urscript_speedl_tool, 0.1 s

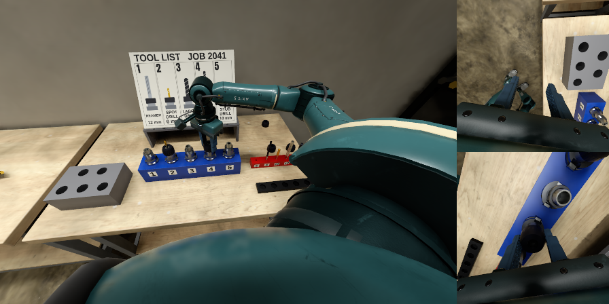R -73 392 415, 0 100 0, -77 0 64, 40. L -502 280 102, 0 100 0, 17 0 99, 50. Base. Head -40 46. Camera 1332, 0 72 70, 100 0 0

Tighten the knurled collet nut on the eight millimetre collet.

speedl(in_tool([-0.004, 0.001, 0.001, 0.00, 0.00, 1.96]), a=5) # right
rq_move(173) # right
speedl(in_tool([-0.001, 0.001, -0.004, 0.00, 0.00, 0.00]), a=5) # left
rq_move(139) # left
set_base([0.000, 0.000, 0.00])
set_head([0.00, 0.00])
